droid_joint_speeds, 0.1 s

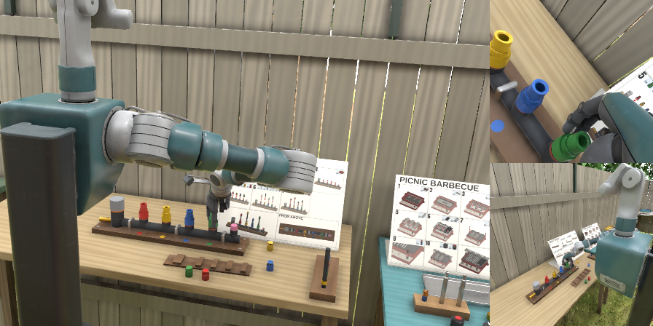R joints 62 60 -88 108 44 -44 43, 523 -176 87, -1 -1 -100, 93 38 -1, 37, tips 15 21 124, 24 72 126, 6 72 125, -10 40 66, -21 39 60. Torso joints 819. Base. Camera -869 -568 745, 93 20 -30, 22 -97 5

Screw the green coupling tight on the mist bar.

[0.36, 0.00, -0.35, -0.36, 1.69, 0.48, -2.31, 0.62, 0.000, 0.000, 0.000, 0.000, 0.000, 0.000, 0.000, 0.000, 0.000, 0.000, 0.000, 0.000, 0.000, 0.000, 0.000, 0.001, 0.000, 0.000, 0.00]
